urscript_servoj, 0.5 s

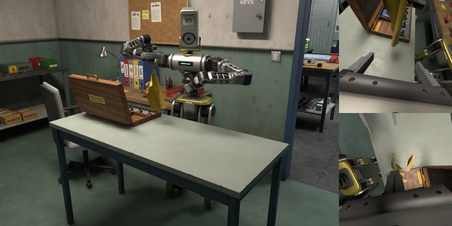R joints 113 40 -83 103 117 -88 -10, 404 -87 357, 5 32 -95, 98 -21 -2, 2. L joints 73 57 -72 102 125 -68 -62, 419 120 214, -12 -76 -63, -99 16 0, 110. Torso joints 465. Base. Camera 2037 950 680, -83 -47 -30, -49 87 -1
servoj([1.9684, 0.6994, -1.4480, 1.7936, 2.0442, -1.5421, -0.1761]) # right
rq_move(251) # right
servoj([1.2774, 0.9969, -1.2619, 1.7844, 2.1882, -1.1849, -1.0904]) # left
rq_move(1) # left
set_torso([0.465])
set_base([0.000, 0.000, 0.0000])

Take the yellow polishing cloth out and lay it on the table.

servoj([1.9629, 0.6928, -1.4315, 1.7941, 2.0503, -1.5322, -0.2216]) # right
rq_move(255) # right
servoj([1.2756, 0.9927, -1.2499, 1.7611, 2.2124, -1.1953, -1.1078]) # left
rq_move(0) # left
set_base([0.000, 0.000, 0.0002])
